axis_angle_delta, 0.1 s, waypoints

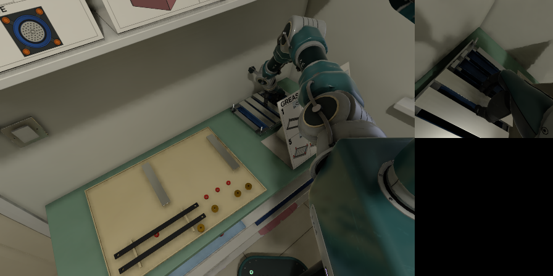R 30 -764 891, 10 9 -99, -79 -60 -14, 29, tips 15 24 124, 24 68 126, 6 68 125, -10 43 56, -22 42 51. Base. Camera 259 112 1649, 8 -65 -76, -100 -4 -7

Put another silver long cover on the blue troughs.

position: 0.1 0.0 -0.2; rotation: -0.13 -0.02 -0.99 0.3; gripper: 1.4; thumb: 0.2 1.8 -0.5; index: -0.1 -0.9 -0.2; middle: 0.0 -0.8 -0.3; ring: 0.0 -0.1 0.0; little: 0.1 0.0 0.0
base: 0.0 0.0 0.0
